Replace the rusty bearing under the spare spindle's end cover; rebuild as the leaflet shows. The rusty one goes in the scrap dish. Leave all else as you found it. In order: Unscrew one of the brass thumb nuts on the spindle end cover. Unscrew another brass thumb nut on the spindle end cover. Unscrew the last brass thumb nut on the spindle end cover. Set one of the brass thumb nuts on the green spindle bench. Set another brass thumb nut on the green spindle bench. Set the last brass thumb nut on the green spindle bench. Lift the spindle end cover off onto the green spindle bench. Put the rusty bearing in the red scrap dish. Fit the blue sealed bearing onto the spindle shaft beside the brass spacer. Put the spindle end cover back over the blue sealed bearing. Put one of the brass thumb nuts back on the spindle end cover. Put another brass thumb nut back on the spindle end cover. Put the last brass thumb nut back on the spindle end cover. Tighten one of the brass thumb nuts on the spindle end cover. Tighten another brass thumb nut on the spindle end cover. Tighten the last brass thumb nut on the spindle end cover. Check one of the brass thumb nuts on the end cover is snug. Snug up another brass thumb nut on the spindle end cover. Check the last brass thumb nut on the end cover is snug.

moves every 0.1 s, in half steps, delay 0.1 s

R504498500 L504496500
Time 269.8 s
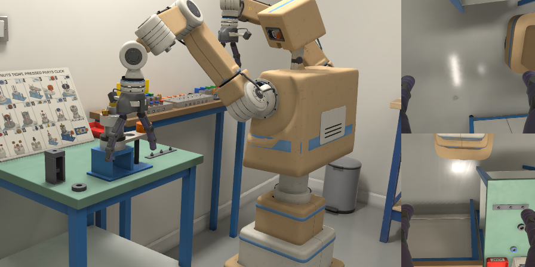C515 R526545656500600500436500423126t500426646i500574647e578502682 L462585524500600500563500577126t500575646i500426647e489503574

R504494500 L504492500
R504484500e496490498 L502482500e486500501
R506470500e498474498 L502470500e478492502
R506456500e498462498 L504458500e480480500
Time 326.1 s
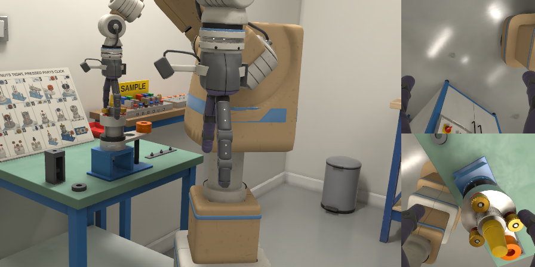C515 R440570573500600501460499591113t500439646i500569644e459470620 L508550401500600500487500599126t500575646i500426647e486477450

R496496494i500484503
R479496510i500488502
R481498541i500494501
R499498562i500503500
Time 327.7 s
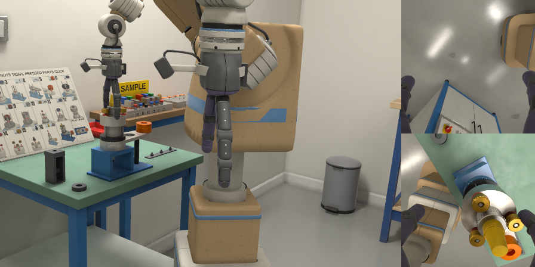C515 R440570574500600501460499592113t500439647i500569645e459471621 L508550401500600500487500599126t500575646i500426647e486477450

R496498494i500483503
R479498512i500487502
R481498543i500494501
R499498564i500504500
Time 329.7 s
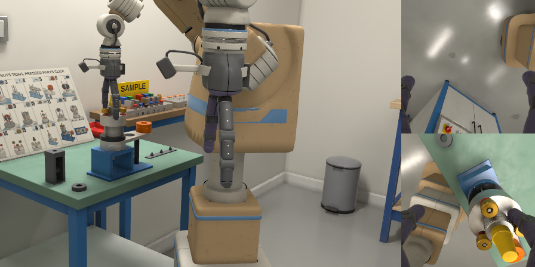C515 R439570572500600500459500591099t500439647i500555647e459471620 L509550401500600500487500599126t500575646i500426647e487477450

R502500548i500507499
hold
R504498502
hold
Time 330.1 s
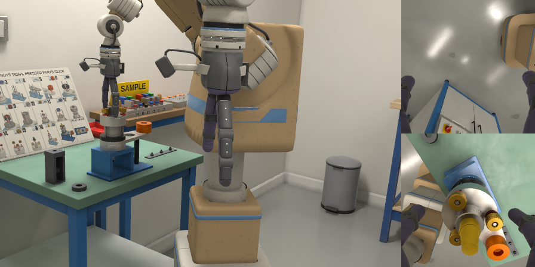C515 R438570581500600500459500591102t500439647i500558647e459470626 L509550401500600500487500599126t500575646i500426647e486477450

R508498503
R536498505
R560498503
R545498492
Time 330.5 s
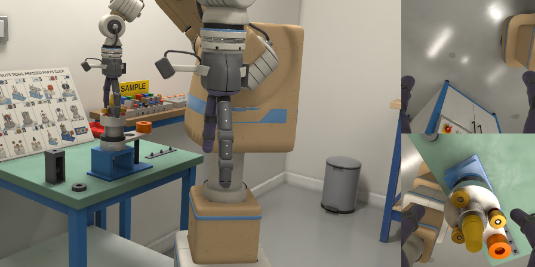C515 R440570581500600500459500591103t500439647i500560647e460469627 L508550401500600500487500599126t500575646i500426647e486477450

R512498481
R487500483
R479498492
R475496490
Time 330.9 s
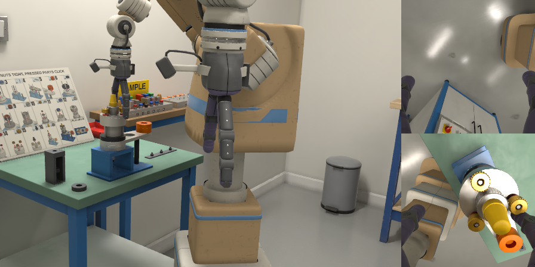C515 R444570578500600501460499592108t500439647i500564646e460469624 L509550401500600500487500599126t500575646i500426647e486477450

R477498484
R488498479i500491502
R502496478i500489502
R512496479i500488503
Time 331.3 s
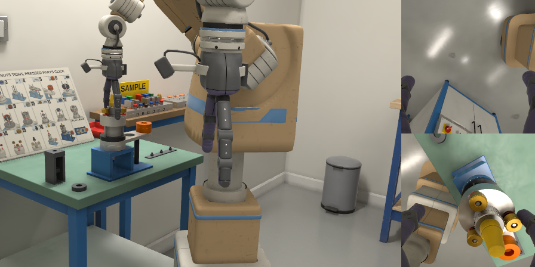C515 R440570574500600500460500591111t500439647i500567645e459471621 L508550401500600500487500599126t500575646i500426647e487477450

R513496485i500487503
R494498500
R475498512i500494501
R479498540
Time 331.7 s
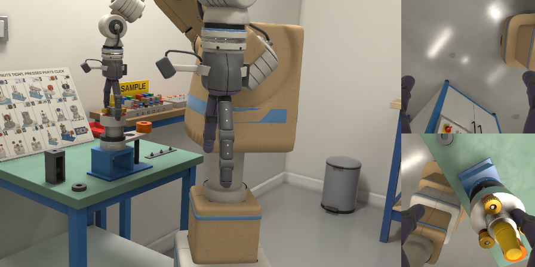C515 R440570572500600500459500591102t500439646i500558647e459471619 L509550401500600500487500599126t500575646i500426647e486477450

R495498562500498500500i500503499e504490544
R512496555500484500500i500505499
R520496532500470500500i500506499e504496524
R513496513500458502500e495506514
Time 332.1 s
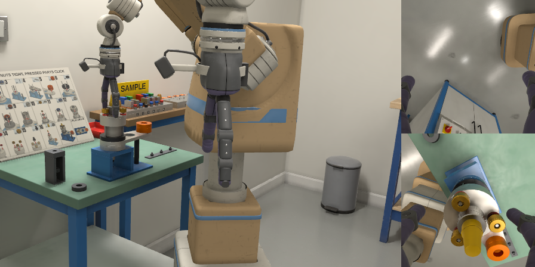C515 R438570581500600500455500589100t500439647i500557647e460469627 L508550401500600500487500599126t500575646i500426647e486477450

R504498504500452500500
R502498502502450500500
R502498502500452500500
R504498502500468500500
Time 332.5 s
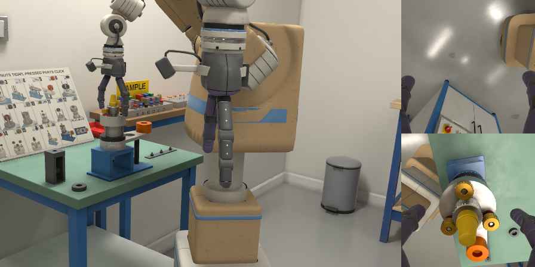C515 R440570582500600500428500570104t500439647i500560647e460470628 L509550401500600500487500599126t500575646i500426647e486477450

hold
R502498502
hold
hold
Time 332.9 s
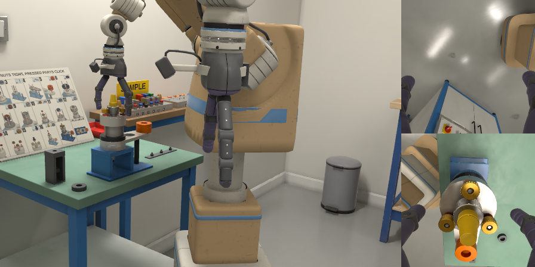C515 R440570582500600500419500559104t500439647i500560647e460469628 L509550401500600500487500599126t500575646i500426647e486477450

hold
R496496496t500513500i500489500
R493496489i500488500
R489496483t500511499i500489500
R487494483t500504499i500489500
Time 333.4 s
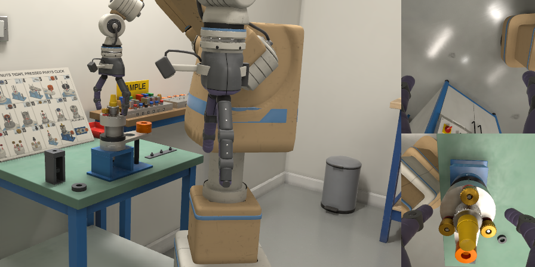C515 R438570580500600500419500559082t500451646i500550647e459470626 L509550401500600500487500599126t500575646i500426647e486477450

R489494485t500502500i500488500
R491496489t500503500i500488500
R495496492t500506500i500488500
R498496496t500508500i500488500
